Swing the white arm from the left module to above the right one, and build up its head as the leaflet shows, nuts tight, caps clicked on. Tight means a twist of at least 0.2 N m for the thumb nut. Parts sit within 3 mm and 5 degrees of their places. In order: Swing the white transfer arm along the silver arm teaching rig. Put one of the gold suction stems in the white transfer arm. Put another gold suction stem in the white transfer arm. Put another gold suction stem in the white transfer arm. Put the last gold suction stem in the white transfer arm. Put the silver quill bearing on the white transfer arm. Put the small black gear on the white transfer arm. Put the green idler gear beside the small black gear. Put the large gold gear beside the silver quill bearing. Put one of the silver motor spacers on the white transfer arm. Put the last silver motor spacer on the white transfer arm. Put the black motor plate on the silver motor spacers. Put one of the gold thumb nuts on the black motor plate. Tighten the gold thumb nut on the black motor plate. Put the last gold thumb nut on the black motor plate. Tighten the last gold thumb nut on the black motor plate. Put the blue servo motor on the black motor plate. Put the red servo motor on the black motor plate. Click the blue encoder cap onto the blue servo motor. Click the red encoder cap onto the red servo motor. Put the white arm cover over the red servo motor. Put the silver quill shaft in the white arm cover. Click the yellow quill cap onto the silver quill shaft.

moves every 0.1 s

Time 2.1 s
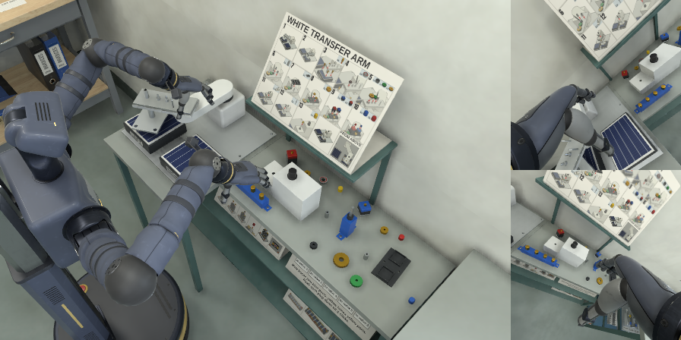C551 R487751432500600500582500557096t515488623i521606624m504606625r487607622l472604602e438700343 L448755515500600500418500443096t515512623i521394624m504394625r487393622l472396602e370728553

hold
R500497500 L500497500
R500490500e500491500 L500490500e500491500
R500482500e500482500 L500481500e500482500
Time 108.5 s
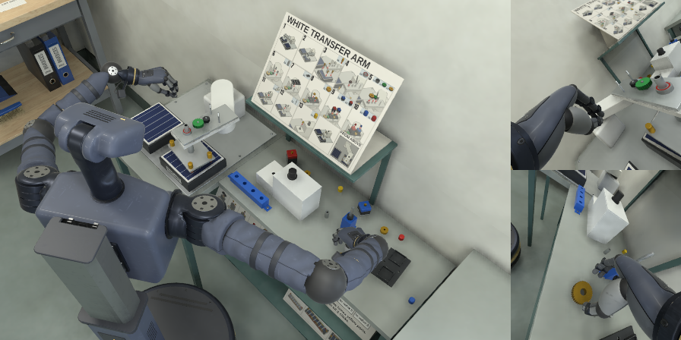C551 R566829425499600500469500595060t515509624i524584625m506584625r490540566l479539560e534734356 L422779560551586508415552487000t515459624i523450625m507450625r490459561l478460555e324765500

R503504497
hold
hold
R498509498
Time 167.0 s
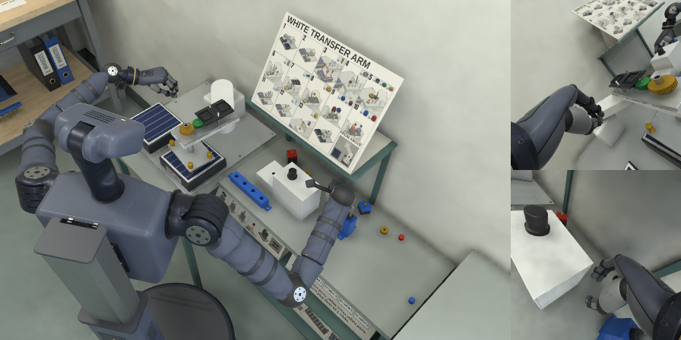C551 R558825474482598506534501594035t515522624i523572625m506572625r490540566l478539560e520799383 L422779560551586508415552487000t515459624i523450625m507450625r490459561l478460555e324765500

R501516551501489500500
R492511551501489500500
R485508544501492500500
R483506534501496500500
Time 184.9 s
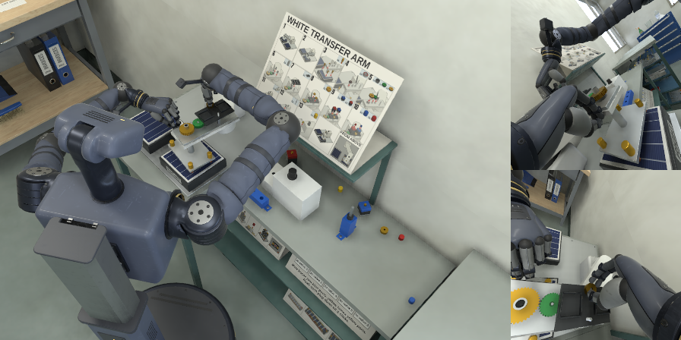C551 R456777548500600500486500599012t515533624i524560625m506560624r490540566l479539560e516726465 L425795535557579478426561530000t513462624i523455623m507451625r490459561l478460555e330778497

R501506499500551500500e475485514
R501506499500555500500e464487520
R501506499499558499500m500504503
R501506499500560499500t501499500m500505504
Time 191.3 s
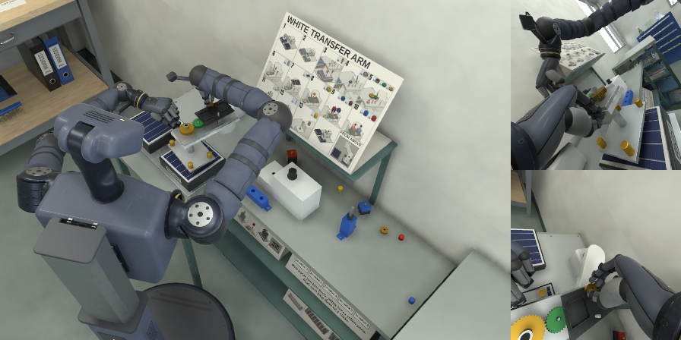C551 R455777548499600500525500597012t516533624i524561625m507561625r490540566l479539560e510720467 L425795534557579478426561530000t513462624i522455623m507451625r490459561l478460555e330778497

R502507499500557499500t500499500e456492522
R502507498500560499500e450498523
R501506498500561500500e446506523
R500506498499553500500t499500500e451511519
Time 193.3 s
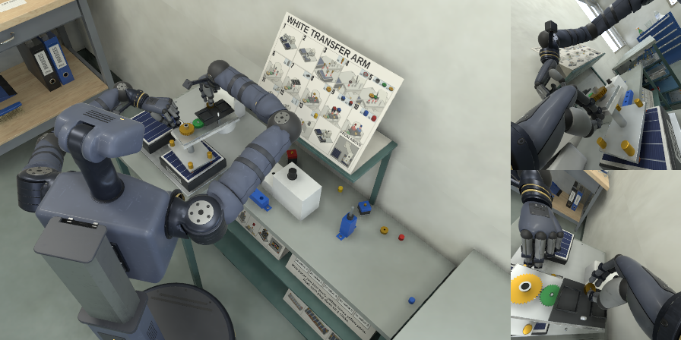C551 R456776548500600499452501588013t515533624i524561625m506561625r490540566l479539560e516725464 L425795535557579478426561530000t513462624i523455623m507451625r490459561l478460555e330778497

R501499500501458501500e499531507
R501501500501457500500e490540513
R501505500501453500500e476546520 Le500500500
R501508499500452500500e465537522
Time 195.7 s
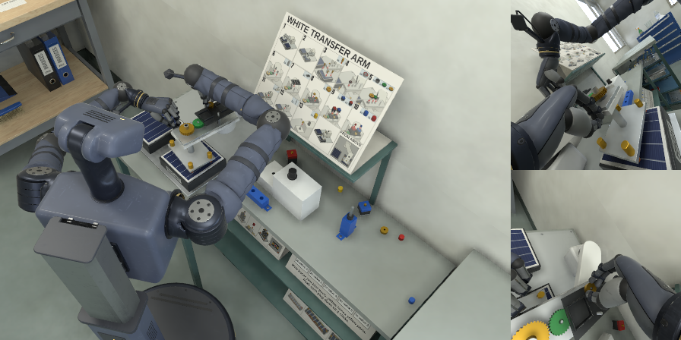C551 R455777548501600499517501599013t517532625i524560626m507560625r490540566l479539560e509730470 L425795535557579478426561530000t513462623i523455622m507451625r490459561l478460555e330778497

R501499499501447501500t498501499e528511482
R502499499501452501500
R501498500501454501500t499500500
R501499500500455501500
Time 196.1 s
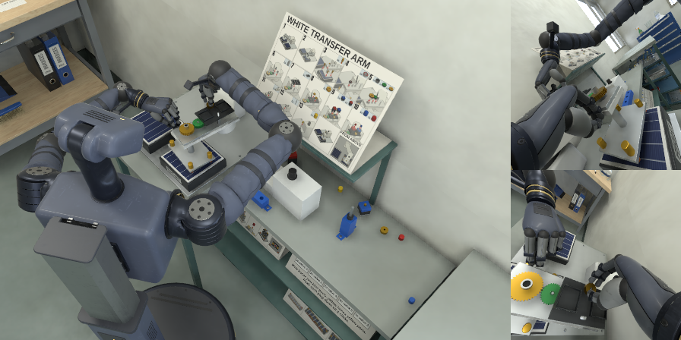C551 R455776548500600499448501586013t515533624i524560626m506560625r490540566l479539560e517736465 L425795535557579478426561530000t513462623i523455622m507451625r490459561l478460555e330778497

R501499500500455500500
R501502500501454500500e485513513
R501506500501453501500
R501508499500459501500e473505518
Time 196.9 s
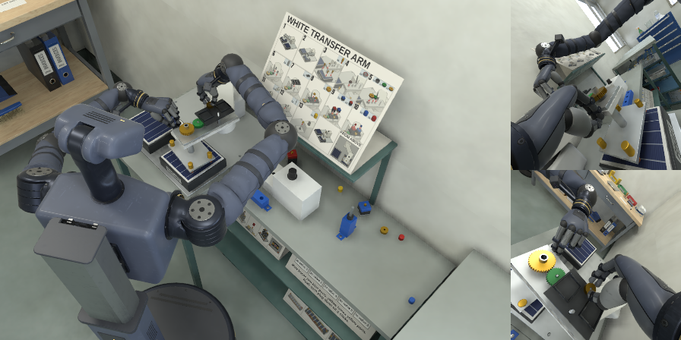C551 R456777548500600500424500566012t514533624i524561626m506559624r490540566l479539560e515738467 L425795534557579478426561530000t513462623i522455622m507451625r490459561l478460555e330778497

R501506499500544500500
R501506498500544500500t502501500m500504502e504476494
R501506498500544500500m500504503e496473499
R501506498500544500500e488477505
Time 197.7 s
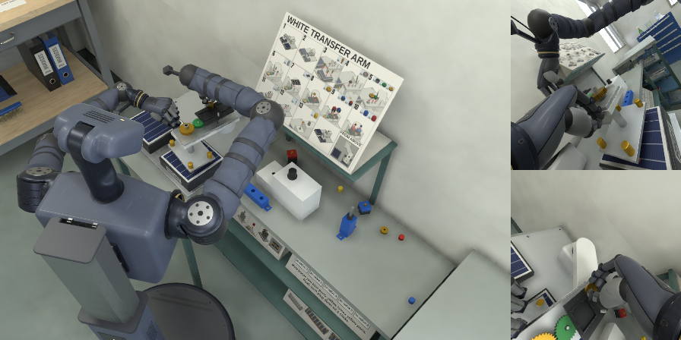C551 R456777548499600501554500584013t516533624i524561626m507561625r490540566l479539560e505722471 L425795535557579478426561530000t513462623i523455622m507451625r490459561l478460555e330778497

R502506498500561499500e447500524
R501506498500561499500e445508522
R500506498500543499500m499504503e459510515
R500506498499519500500e481505506
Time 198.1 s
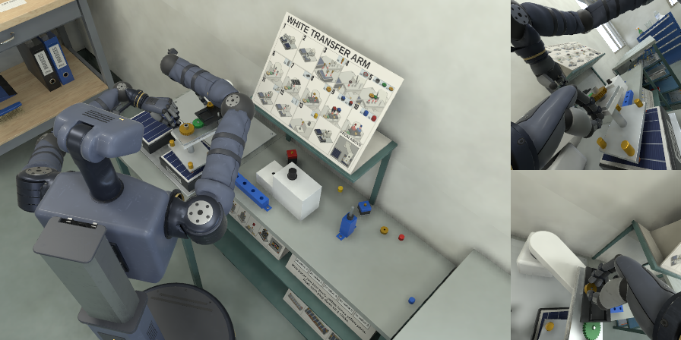C551 R456777548501600500596499529014t515532624i524561626m506562626r490540566l479539560e485723480 L425795535557579478426561530000t513462623i523455622m507451625r490459561l478460555e330778497

Re495503502 Li502494503
Lt501497499
Rm500503502
R500506499501499500500
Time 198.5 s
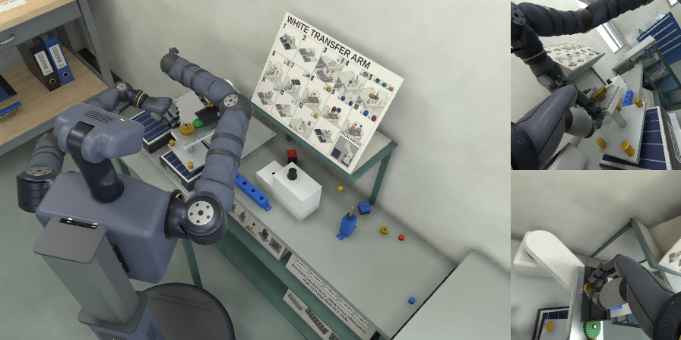C551 R456777548500600500596500527013t515532624i524561626m506561625r490540566l479539560e484723480 L425795534557579478426561530000t513462623i522455623m507451625r490459561l478460555e330778497

R500503500501482500500
R501499500500458500500m501503502
R501498500500444501500e552492479
R502499500500440501500
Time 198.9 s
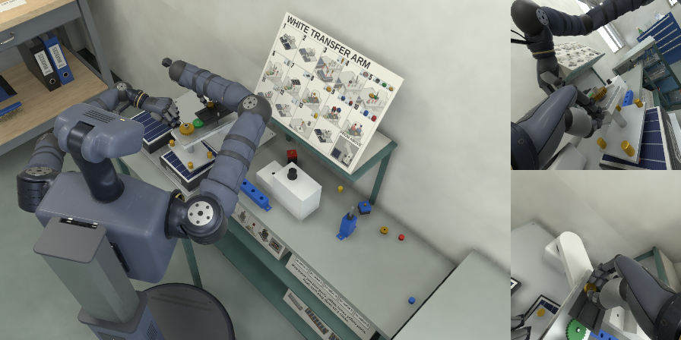C551 R455777548500600499563501578014t515532624i524561626m506562627r490540566l479539560e497721475 L425795535557579478426561530000t513462623i523455623m507451625r490459561l478460555e330778497

R501499499501440501500
R501499499501441501500e543510477
R501499499501445501500m500498499e532506480
R501499499501452501500m500497498
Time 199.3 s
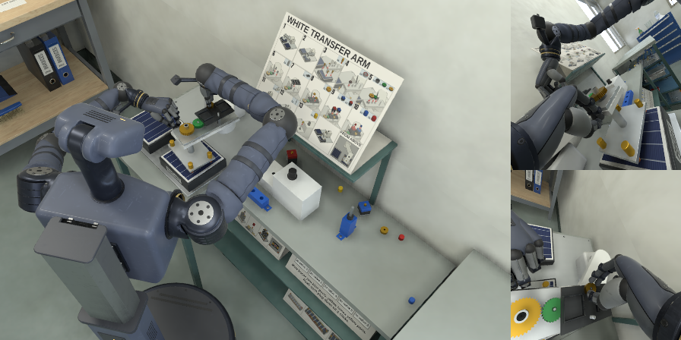C551 R456777548501600499485502599014t515533624i524561626m507563627r490540566l479539560e514724466 L425795535557579478426561530000t513462623i522455623m507451625r490459561l478460555e330778497

R501499500501457501500
R501499500501458501500
R501500500501458501500
R501500500501458501500e493532509
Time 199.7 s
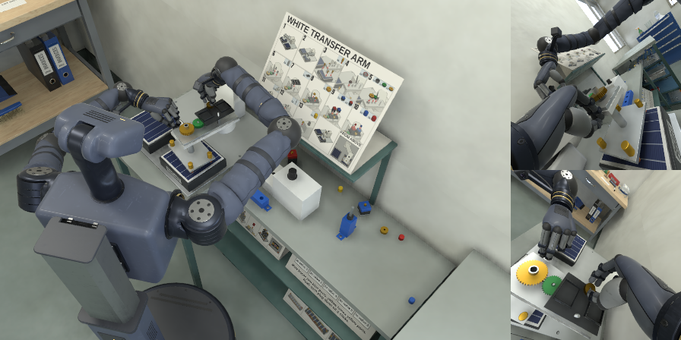C551 R456776548501600499431501572013t515533624i524561626m507561625r490540566l479539560e517732465 L425795535557579478426561530000t513462623i522455623m507451625r490459561l478460555e330778497

R501502500501454500500e480542517 Le500501499
R501508499500450500500e466536523
R501509499e476519515
R500506499500510500500m500501501e508507494 Lt500497499
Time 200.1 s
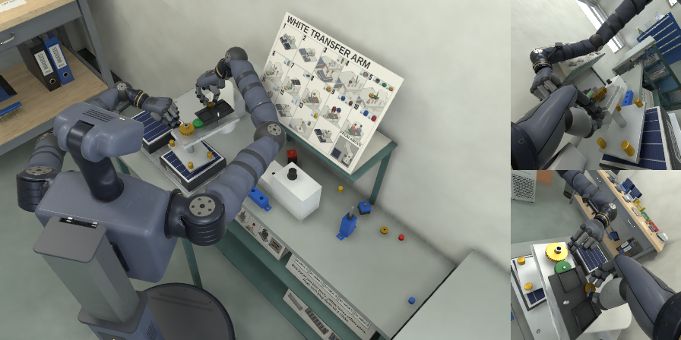C551 R455777548500600500405500531013t515532624i524561626m506558624r490540566l479539560e507745472 L425795535557579478426561530000t513462623i523455623m507451625r490459561l478460555e330778497

R501506498500539499500t499501500m500503502e528499482
R502506498500547499500
R502506499500546499500m500503502
R501506499500545500500e511486492 Li503492503
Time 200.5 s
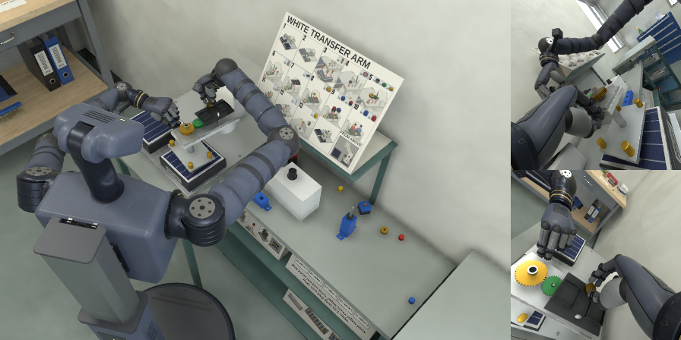C551 R455777548500600500444500583012t514533624i524561626m506560624r490540566l479539560e516742466 L425795534557579478426561530000t512462623i522455623m507451625r490459561l478460555e330778497

R501506499500545500500e503481497
R502506498500544500500t502500501m500503503
R501506498500548499500
R501506499499553499500m500503503
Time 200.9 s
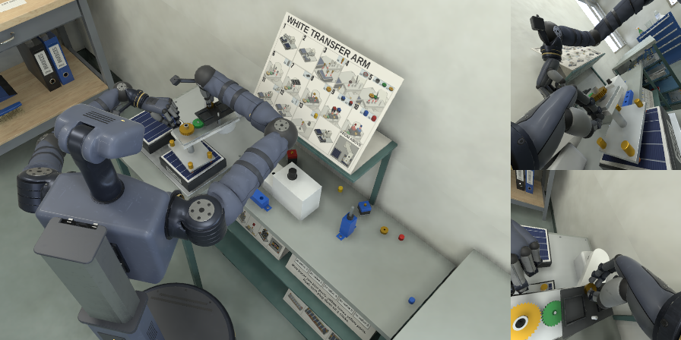C551 R456777548500600500509500600012t515534625i524561626m506560625r490540566l479539560e515736467 L425795535557579478426561530000t512462623i523455623m507451625r490459561l478460555e330778497

R501506499499557500500t501499500
R501507499500560500500e457495524
R500507499500561499500e449496524
R500507498500561499500t499500500e444494522
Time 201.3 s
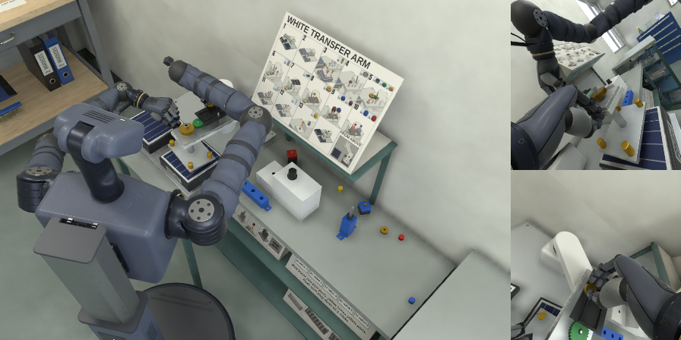C551 R456777548499600500582500557013t516533625i524561626m506561625r490540566l479539560e497733477 L425795534557579478426561530000t512462623i523456622m507451625r490459561l478460555e330778497

R499504498500534499500e465482510
R500499499500487499500m500503503e508478494
R501498500500453500500
R502499500500441501500 Li502494502
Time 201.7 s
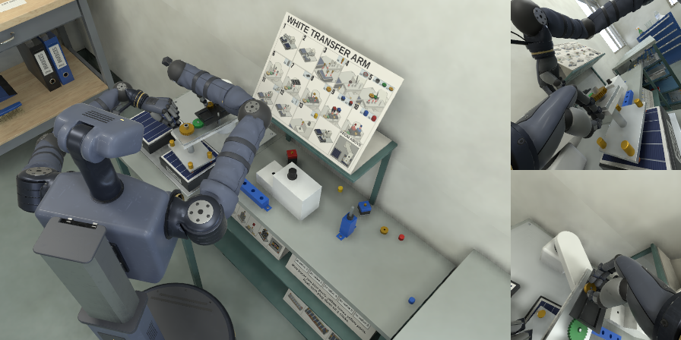C551 R455777548500600499566501575013t515533625i524561626m506562627r490540566l479539560e497726476 L425795535557579478426561530000t512462623i523455623m507451625r490459561l478460555e330778497

R501499500501439501500
R501500499501440501500
R501500499501444500500m500501500
R501499499501449501500m500499499
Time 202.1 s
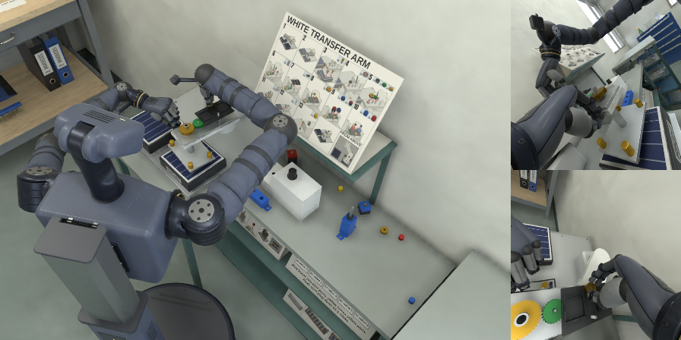C551 R456777548501600499488502599014t515533625i524561626m506563627r490540566l479539560e514732467 L425795534557579478426561530000t512462623i523455622m507451625r490459561l478460555e330778497

R501498499501453501500m500498498
R501499500501455501500
R501500500501455501500m500499499
R501500500501455501500e489513509 Le500501499
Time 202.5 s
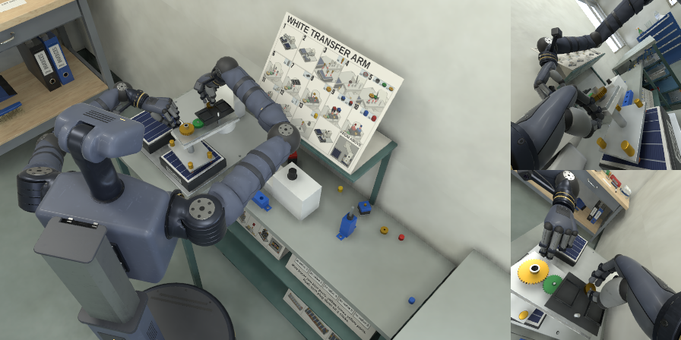C551 R456777548500600499429501570013t515533625i524561626m506561625r490540566l479539560e517739466 L425795534557579478426561530000t512462623i523455622m507451625r490459561l478460555e330778497

R501503500501454500500e481509515
R500506500501452500500
R500507499500472501500e482504512
R500506499500511500500e510490493 Le500502500
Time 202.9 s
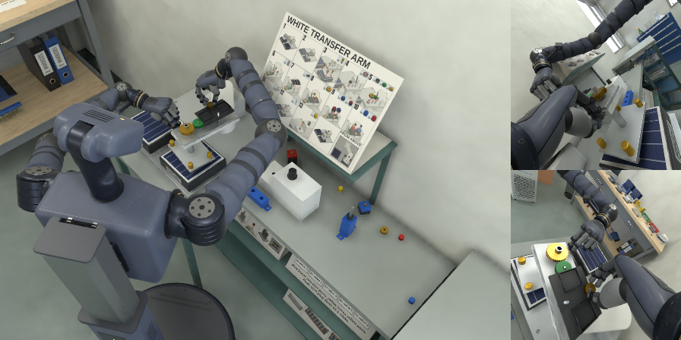C551 R455777548499600500405499531013t514532625i524561626m506559624r490540566l479539560e508741472 L425795535557579478426561530000t512462623i523455622m507451625r490459561l478460555e330778497

R502506499500538499500e527482482 Lt501496500
R502506498500545500500m500503502 Li502494503
R502506498500544500500t502501500 Lt501496499
R501506499500542500500t502500500
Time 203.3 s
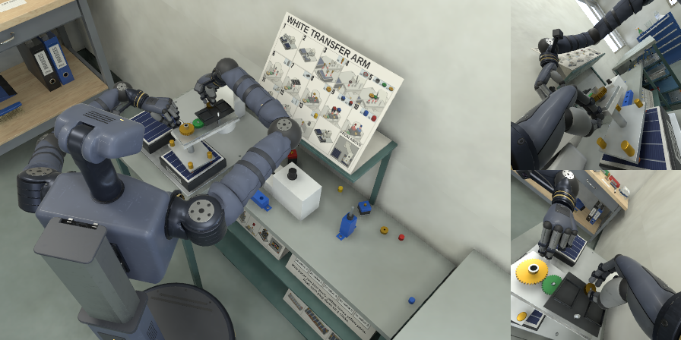C551 R456777548500600500441500581012t513533625i524561626m506560624r490540566l479539560e517733465 L425795534557579478426561530000t513462624i523455623m507451625r490459561l478460555e330778497

R501506499500542500500t503500499m500503502e500477496
R501506498500542500500e491474502 Lt501497499
R501506498500544500500e484475506
R502506498499548499500e476481512
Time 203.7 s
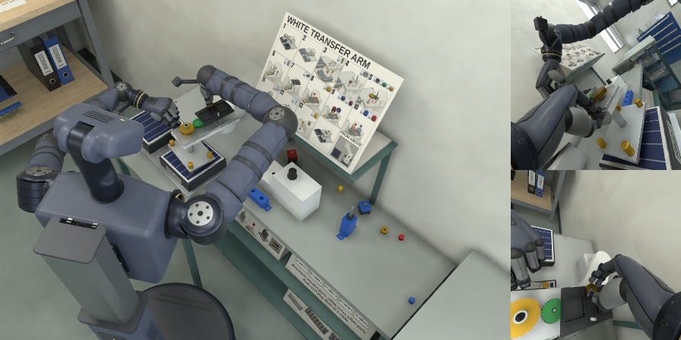C551 R455777548500600500501500600013t516533624i524561626m506561624r490540566l479539560e514722465 L425795534557579478426561530000t513462624i522455623m507451625r490459561l478460555e330778497

R502506498499552499500t499500501m501503503e468486517
R502506499500556499500e459491521
R501506499500559499500e452498523
R501506499500560500500e447503523
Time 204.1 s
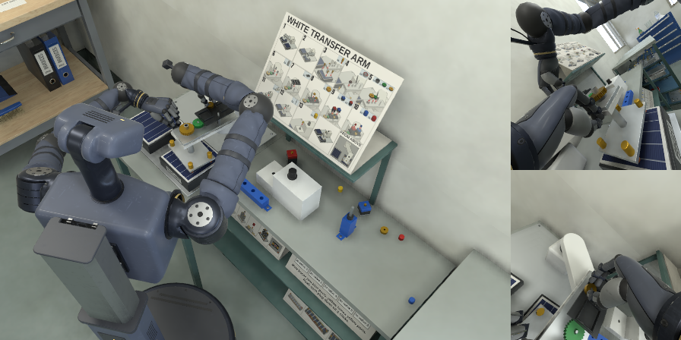C551 R456777548500600500574500567013t515533625i524561626m507561625r490540566l479539560e498718474 L425795534557579478426561530000t513462624i522455623m507451625r490459561l478460555e330778497

R501506498500558500500e447509521
R500506497500539499500m499502502
hold
R501506499500503500500
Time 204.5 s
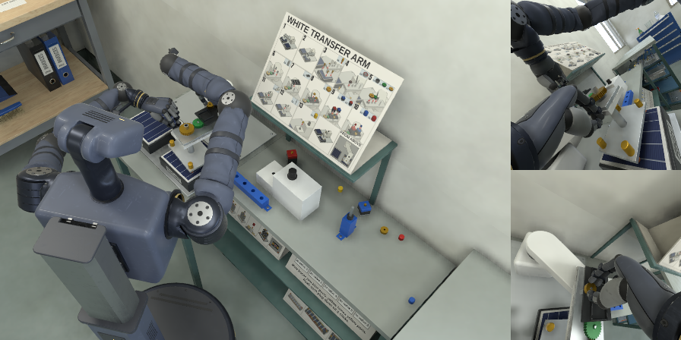C551 R456777548501600500596499528013t515533625i524561626m506562625r490540566l479539560e483720479 L425795534557579478426561530000t513462624i522455623m507451625r490459561l478460555e330778497

R501506499
Li503493503
R500506499500497500500
R500502499500477501500 Lt500497499
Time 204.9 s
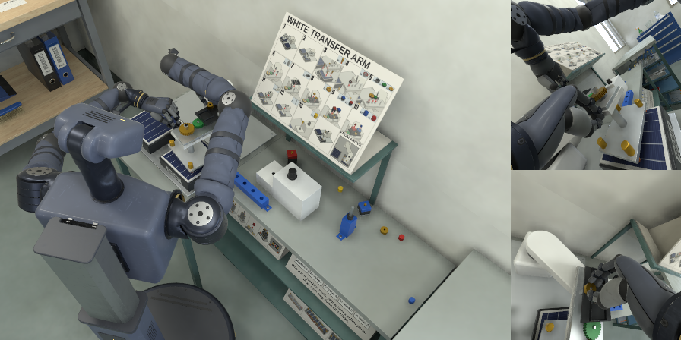C551 R456777548501600500595499532013t515533625i524561626m506561625r490540566l479539560e483720479 L425795535557579478426561530000t513462624i523455623m507451625r490459561l478460555e330778497

R500498500500454501500e542488484
R501498500500442501500
R502499499500440500500
R501499499501440501500m500500499e550508476
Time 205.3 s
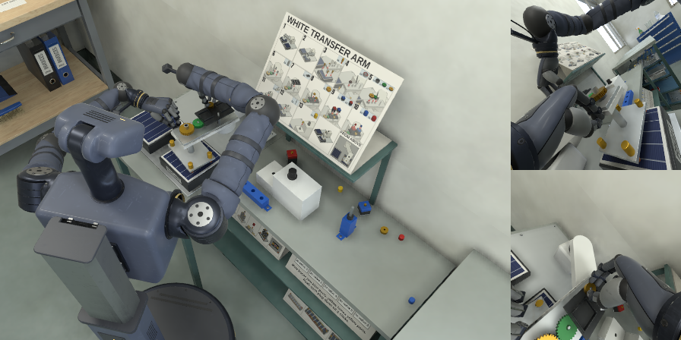C551 R456777548501600498540501591014t515533625i524561626m506563627r490540566l479539560e502718472 L425795535557579478426561530000t512462624i523455623m507451625r490459561l478460555e330778497

R501499499501441501500m500498499e542508477
R501498499501447501500m500498499 Lt501497499i502493502
R501499499501453501500m500499499e522514488
R501500499501457501500
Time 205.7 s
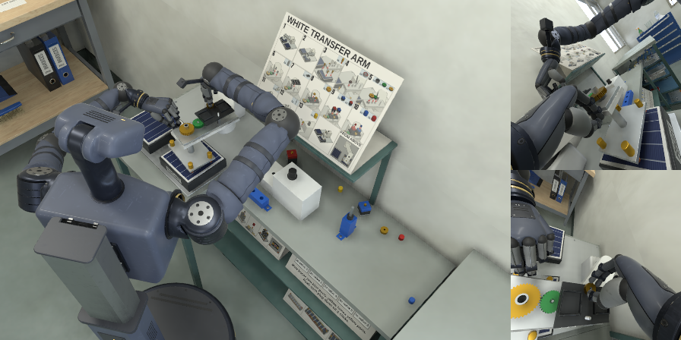C551 R456777548501600499467501594013t515533625i524561626m506561626r490540566l479539560e515723464 L425795534557579478426561530000t513462623i523455622m507451625r490459561l478460555e330778497

R501499500501458501500
R501499500501458501500e501533506
R501500500501457501500e492542512
R501504499500454500500e478547519 Le500500500
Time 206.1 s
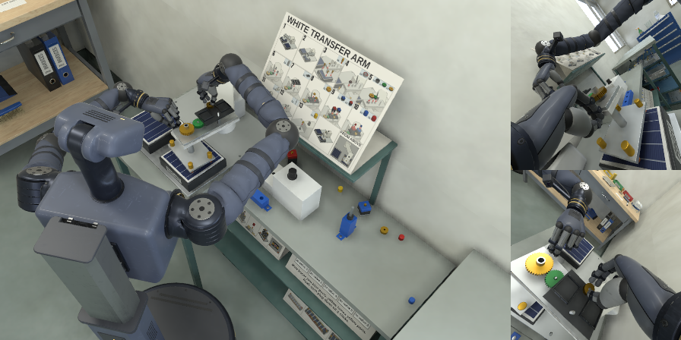C551 R456776548500600500418500557013t515533625i524561626m506561625r490540566l479539560e515736467 L425795534557579478426561530000t513462623i523455622m507451625r490459561l478460555e330778496

R501509499500451500500e464537524
R500508499500478500500e482521510
R500506499500518499500e513506491
R502506499500542499500
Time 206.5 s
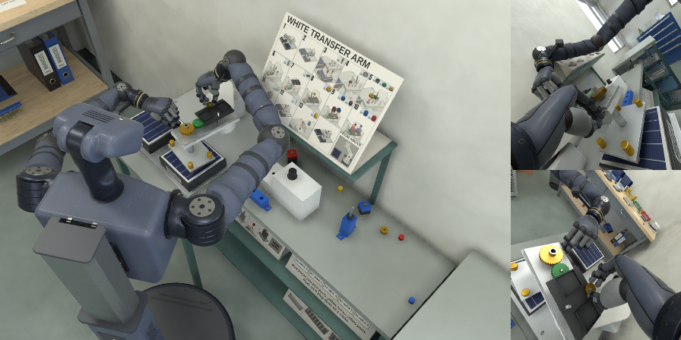C551 R456777548500600500413500549013t514532625i524561626m506560624r490540566l479539560e510746471 L425795534557579478426561530000t513462623i523455622m507451625r490459561l478460555e330778497

R502506499500548500500m501502502
R501506499500548500500
R501506499500547499500e509482493
R501506498500546499500t502500499m500502502e500481500
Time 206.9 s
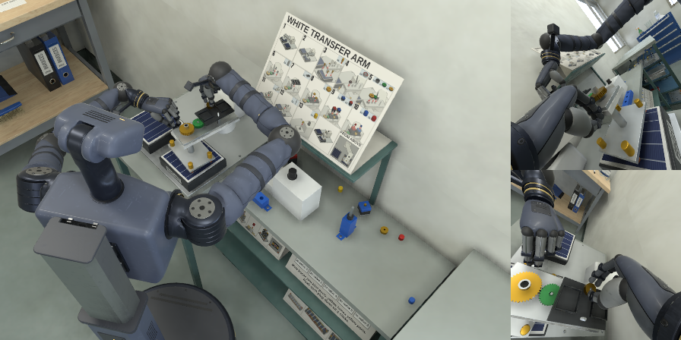C551 R456777548500600500464500593012t514533625i524561626m507560625r490540566l479539560e517741465 L425795534557579478426561530000t513462623i523455622m507451625r490459561l478460555e330778497

R501506498500546500500e493486505
R501506498500550500500e483489512
R501506499499555499500m500502502e471491519
R501506499499559499500t500500501e459491524
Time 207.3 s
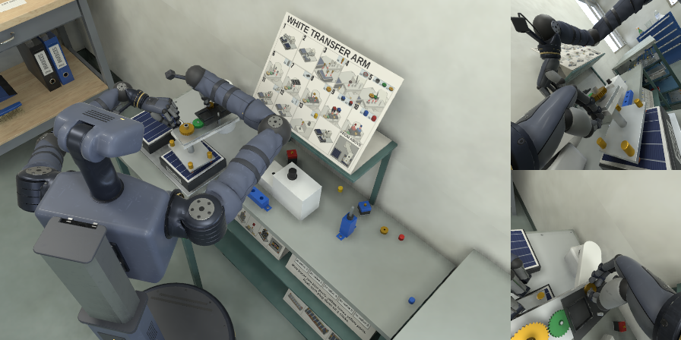C551 R456777548499600500538500593013t516533624i524561626m507561625r490540566l479539560e510736470 L425795534557579478426561530000t513462623i523455622m507451625r490459561l478460555e330778497

R500506499500561499500
R500506499500561499500
R500506498500555499500m499502503e447489519
R500502498500516499500e483476503
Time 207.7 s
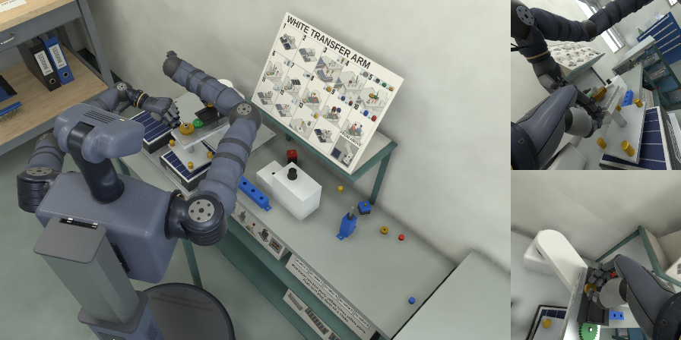C551 R456777548500600500592500538013t516533625i524561626m506562625r490540566l479539560e490732480 L425795534557579478426561530000t513462623i523455622m507451625r490459561l478460555e330778497

R500498499500470500500t499500500
R501498499500445501500m500500502
R501499500501440501500
R500499500501440500500
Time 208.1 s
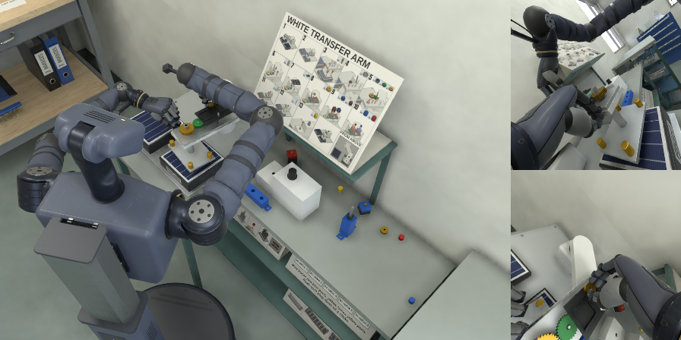C551 R456777548500600499540501591012t515533625i524561626m506561627r490540566l479539560e504729473 L425795534557580478426561530000t513462623i523455622m507451625r490459561l478460555e330778497

R501500499501441500500m501501500
R501500499501446501500
R501500499501451501500m501502499
R501499500501454501500e510510493
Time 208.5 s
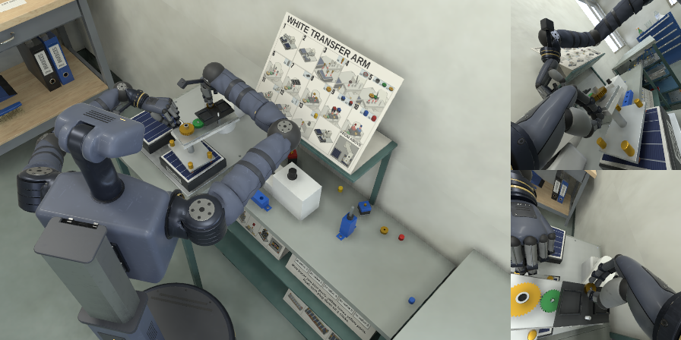C551 R456777548501600499465502594013t515533625i524561626m507561626r490540566l479539560e517735466 L425795534557579478426561530000t513462623i523455622m507451625r490459561l478460555e330778497

R501499500501455501500m500501499
R501499500501455501500m500499500
R501501500501454501500m500499500
R501505500501453500500e477510517
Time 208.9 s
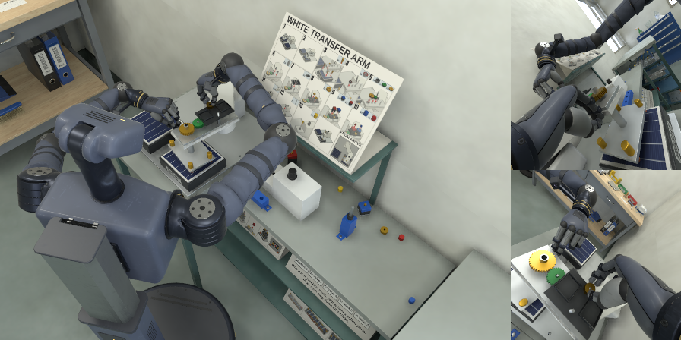C551 R456777548500600500414500552013t515533625i524561626m507561626r490540566l479539560e514741468 L425795534557579478426561530000t513462623i523455622m507451625r490459561l478460555e330778497

R500508499500456500500e471505518
R500506499500487500500e493499505
R501506499500524499500m500502501e518493489
R502506498500543499500e529488480
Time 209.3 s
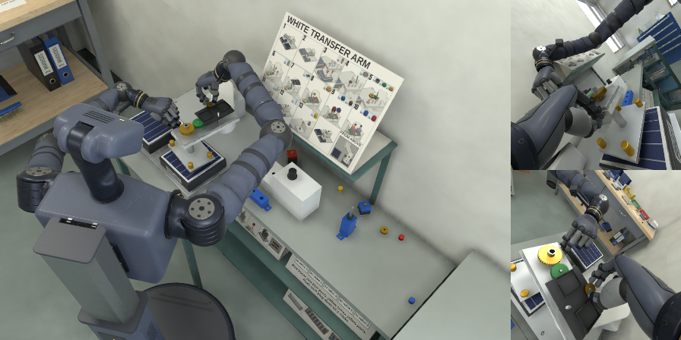C551 R455778548500600500414500550012t513533625i524561626m506559624r490540566l479539560e511740470 L425795534557579478426561530000t513462623i523455622m507451625r490459561l478460555e330778497

R502506498500546500500t502501500m500503502e522484484
R501506499500544500500m500503502e513481489
R501506498500544500500e505480494
R501506498500544500500t503500500e497477499
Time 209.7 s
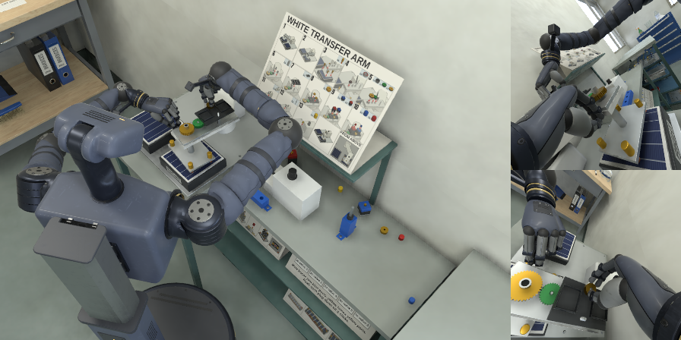C551 R456778548500600500462500592012t514534624i524561626m506560624r490540566l479539560e518732465 L425795534557579478426561530000t513462623i523455622m507451625r490459561l478460555e330778497

R501506498500544500500m500504503e489477504
R501506498499547500500e480481511
R501506499499552499500t501499500e471487517
R502507499500557499500t500499500e462490521
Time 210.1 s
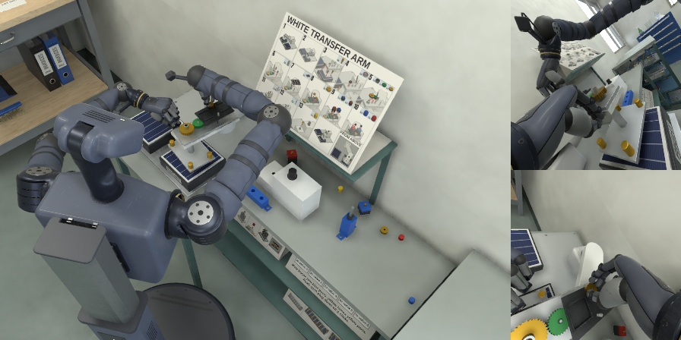C551 R455777548499600500532500595013t516533624i524561626m506561625r490540566l479539560e510724469 L425795534557579478426561530000t513462623i523455622m507451625r490459561l478460555e330778497

R502506499500559499500t499500500e454493523
R501506499500560499500t499500500e448500524
R501506499500561499500e445508522 Lt500497499
R500506498500546499500e457509515
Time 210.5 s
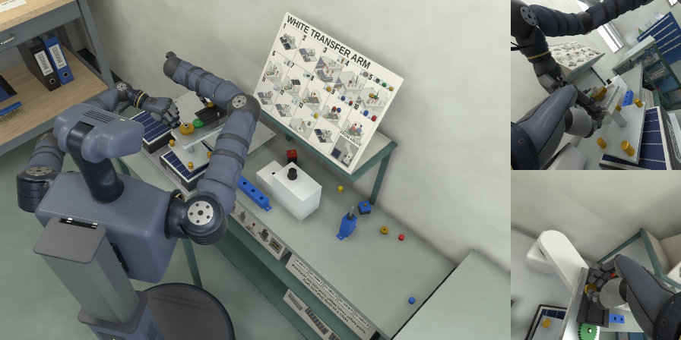C551 R456777548500600500593500537013t515533624i524561626m506561625r490540566l479539560e489723478 L425795534557579478426561530000t512462623i523455622m507451625r490459561l478460555e330778497

R500506498500522499500
hold
hold
hold
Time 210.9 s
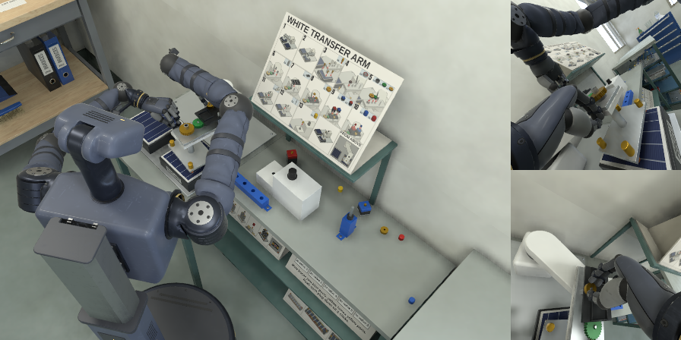C551 R456778548501600500596499527013t515533624i524561626m506561625r490540566l479539560e484724480 L425795534557579478426561530000t512462623i522455622m507451625r490459561l478460555e330778497

R500505499500495501500
R500501499500475501500
R501498500500453501500
R502498500500441500500e553494478
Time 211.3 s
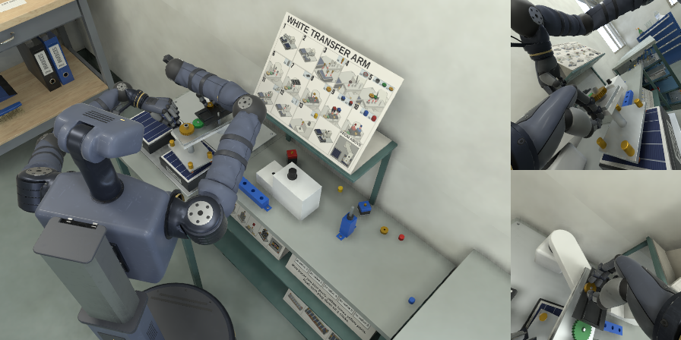C551 R456777548500600499574501567013t515533624i524561626m506562626r490540566l479539560e493722477 L425795534557579478426561530000t512462623i523455622m507451625r490459561l478460555e330778497

R502498500501439500500 Lt501497499
R501499499501440501500m500501501e548505475
R500499499501442501500m500498499e540508477
R501499499501448501500m500498498e529509482
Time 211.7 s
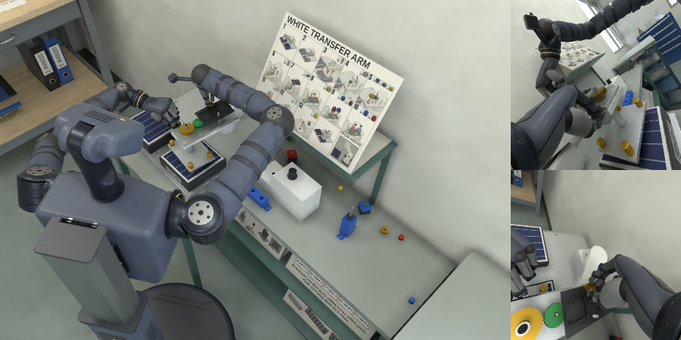C551 R456777548501600499498501600014t515533624i524561626m506562627r490540566l479539560e512724467 L425795534557579478426561530000t513462623i523455622m507451625r490459561l478460555e330778497

R501499499501454501500m500498498
R501499500501457501500
R501500500501458501500
R501499500501458501500
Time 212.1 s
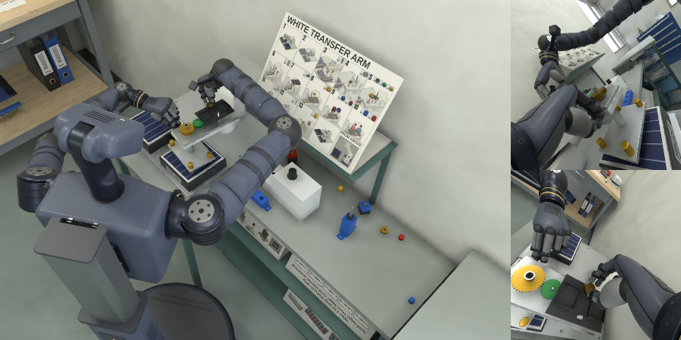C551 R456777548501600499439501579013t515533624i524561626m506561625r490540566l479539560e517731465 L425795534557579478426561530000t513462623i523455622m507451625r490459561l478460555e330778497

R500500499501457501500e490534511
R500504499501453500500e476541519 Le501500500
R501509499500452500500e465532523
R501508499500481500500
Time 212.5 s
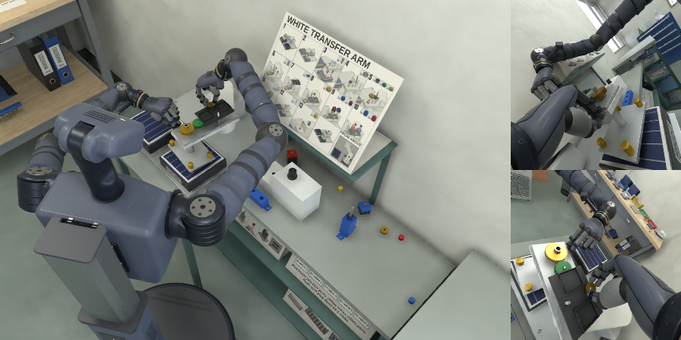C551 R455778548499600500404499528013t516532624i524561626m506561625r490540566l479539560e508745472 L425795535557579478426561530000t513462623i523455622m507451625r490459561l478460555e330778497

R501505500500521499500
R502505499500543499500 Li502494503
R501505499500547500500
R500505499501547500500
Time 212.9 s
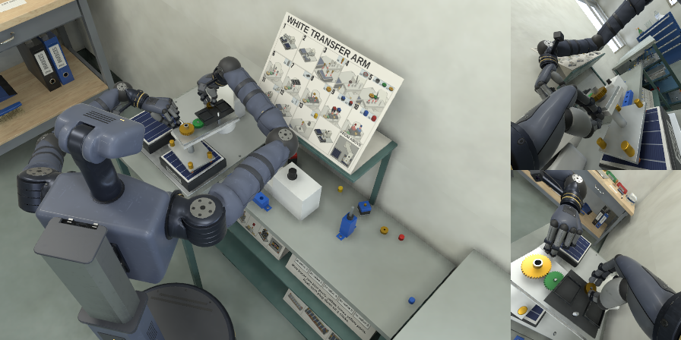C551 R456778548500600499435501576013t514534624i524561626m506561625r490540566l479539560e515744467 L425795534557579478426561530000t513462623i522456622m507451625r490459561l478460555e330778497

R500505499501545500500e510482492
R500505499501544500500i500500499m500499500e501480499
R500505499500545500500
R500505499500549500500t503498501
